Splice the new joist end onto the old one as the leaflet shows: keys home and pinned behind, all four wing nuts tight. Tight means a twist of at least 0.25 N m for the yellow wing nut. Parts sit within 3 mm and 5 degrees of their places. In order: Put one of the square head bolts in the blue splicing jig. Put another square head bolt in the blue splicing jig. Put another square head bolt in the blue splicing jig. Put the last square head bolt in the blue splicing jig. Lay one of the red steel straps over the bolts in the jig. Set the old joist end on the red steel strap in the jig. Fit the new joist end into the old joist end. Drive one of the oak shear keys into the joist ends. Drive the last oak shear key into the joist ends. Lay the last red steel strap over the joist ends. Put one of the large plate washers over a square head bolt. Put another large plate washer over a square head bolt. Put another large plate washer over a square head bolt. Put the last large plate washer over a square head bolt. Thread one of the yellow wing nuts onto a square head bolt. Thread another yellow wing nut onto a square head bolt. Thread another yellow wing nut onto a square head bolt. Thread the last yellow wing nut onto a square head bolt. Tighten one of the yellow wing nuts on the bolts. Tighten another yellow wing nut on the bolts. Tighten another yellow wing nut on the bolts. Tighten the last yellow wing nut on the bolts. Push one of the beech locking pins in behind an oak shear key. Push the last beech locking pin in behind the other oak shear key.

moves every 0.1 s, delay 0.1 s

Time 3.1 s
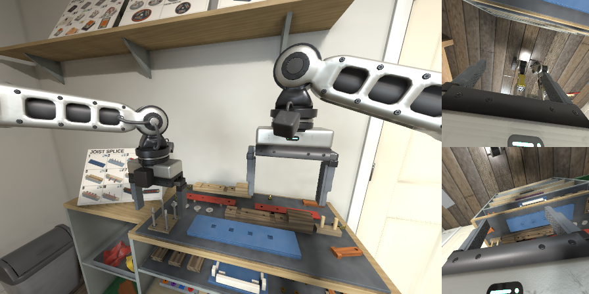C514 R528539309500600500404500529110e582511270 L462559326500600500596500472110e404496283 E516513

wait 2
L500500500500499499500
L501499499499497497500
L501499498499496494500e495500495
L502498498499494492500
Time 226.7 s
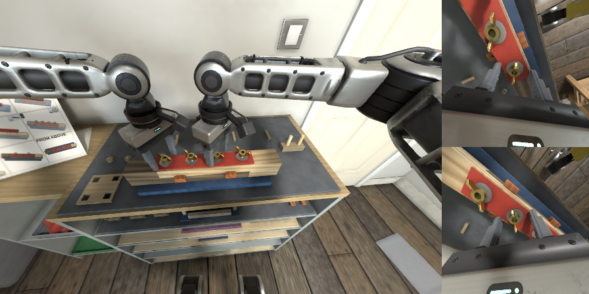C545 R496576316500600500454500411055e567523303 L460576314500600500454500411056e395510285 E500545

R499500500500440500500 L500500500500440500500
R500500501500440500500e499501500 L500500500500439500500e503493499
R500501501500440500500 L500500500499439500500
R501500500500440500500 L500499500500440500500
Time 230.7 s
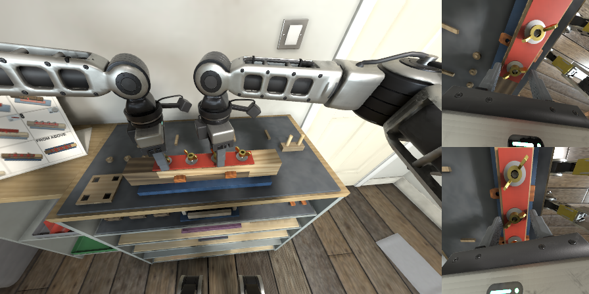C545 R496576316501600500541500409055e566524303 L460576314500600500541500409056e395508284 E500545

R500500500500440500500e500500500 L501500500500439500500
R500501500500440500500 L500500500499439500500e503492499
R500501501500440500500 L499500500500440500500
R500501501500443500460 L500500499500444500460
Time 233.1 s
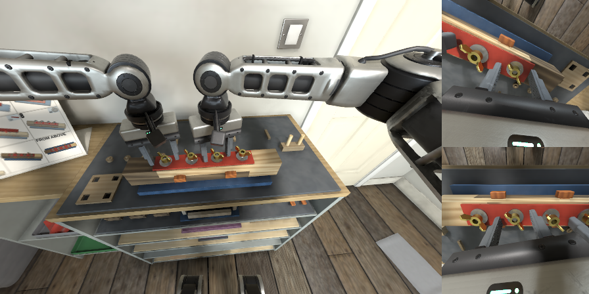C545 R496576316501600500405501469054e566522303 L460577314500600500405500470055e394512285 E500545

R500500500500442500500 L499499500500441500500
R500499500500440500500 L500499500500440500500
R500500500500439500500 L500500500500440500500e501494499
R500501500500439500500 L500500500500440500500
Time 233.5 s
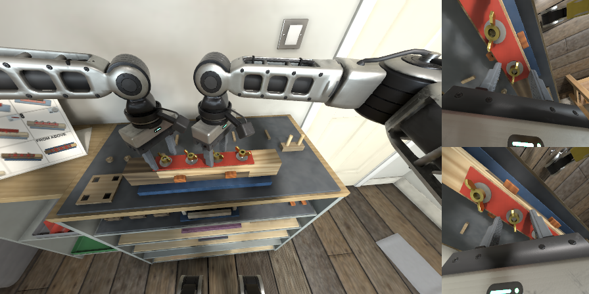C545 R496576316500600500454500411054e566523303 L460577314500600500454500411055e395511285 E500545

R501501500500440500500e500500500 L500499499500440500500e502492499
R500500501500440500500 L501499500500439500500
R500499500500440500500 L500500500500439500500
R500500500500439499500 L500500500500440500500e503493499
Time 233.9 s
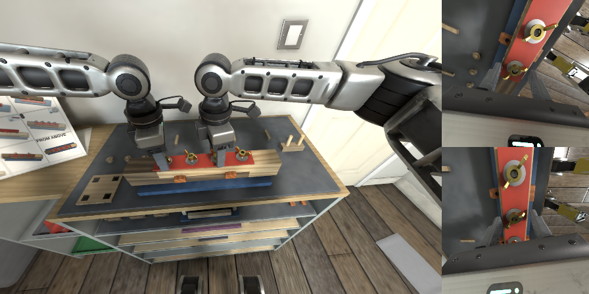C545 R496577316500600500541500409054e567524303 L460577313500600500541500409055e395508284 E500545

R500500500500439500500 L500500500500440500500
R500500500500440500500e500500500 L501500500500440500500
R500500500500440500500 L500501500500439500500e503493499
R499500500500444500500 L500500500500443500500
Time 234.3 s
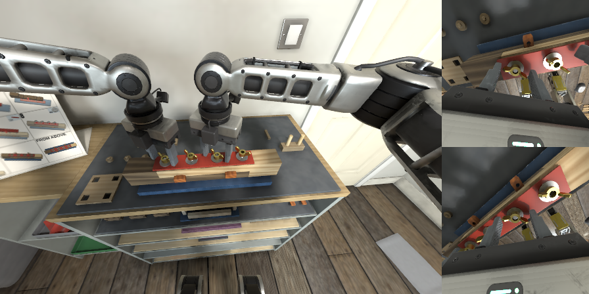C545 R496577316500600500597500475054e566525303 L460576313500600500597500474055e396505284 E500545

R499499500500464500500 L500499500500465500500
L500500500500487500500
R500500500500498500500
hold
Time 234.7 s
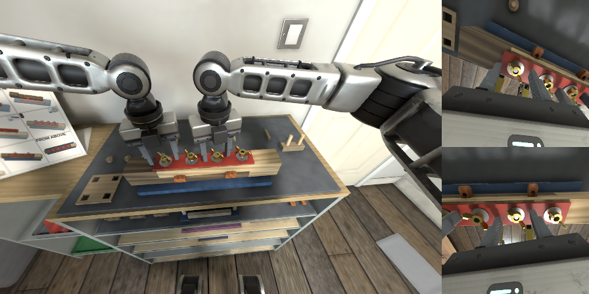C546 R495576316500600500596500529054e566525303 L460576314500600500596500529055e397503284 E500545

hold
R500500500500500500460 L500500500500500500460
R500500500500503500460 L500500500500503500460
R501500500500524500466 L500500500500524500460
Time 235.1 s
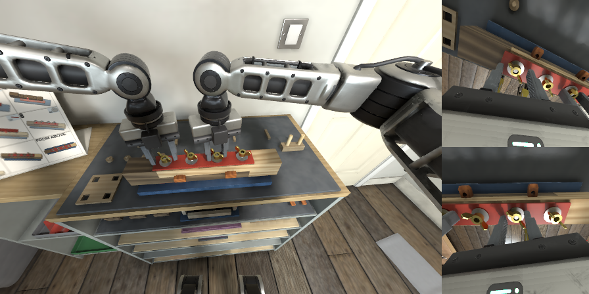C546 R495576316500600500596500529020e566525303 L460576313500600500596500528031e397503284 E500545

R500500500500547500500e501497500 L500500500500547500481e499504501
R500500500500558500500 L500500500500558500500
R500500500500560500500 L500500500500560500500
R501501500500560500500 L500500500499560500500e498506501
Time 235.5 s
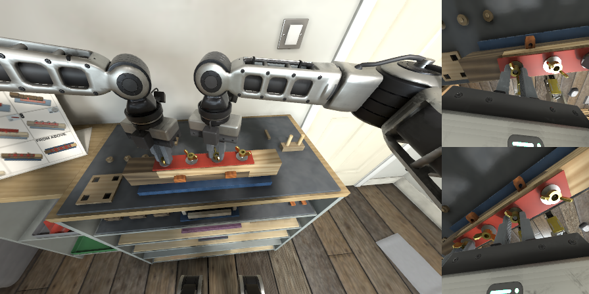C546 R496576316500600500593500463018e566525303 L460577314500600500593500462019e396505284 E500545

R501501499500560500500e499496500 L501500500499560500500
R501501499500561499500 L501500500500561500500
R500500499499561499500 L500500499500561499500
R500500499499561500500 L500500499499561499500e496506499
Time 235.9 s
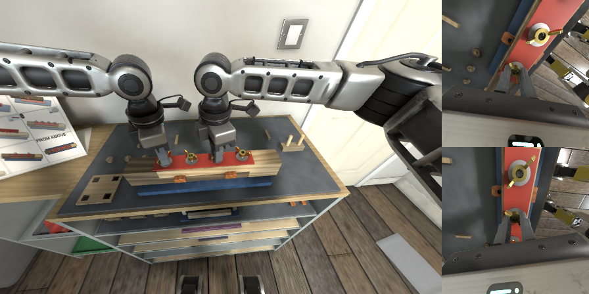C546 R496577316500600501529501404018e567524303 L460577314499600500528501404019e396508285 E500545

R500500499499560500500e499497500 L500501500499561500500
R500500499499560501500 L500501499499560500500
R500501500499561500500 L500501499499560500500
R500501500500561500500e500496500 L500501499500561500500e499504500
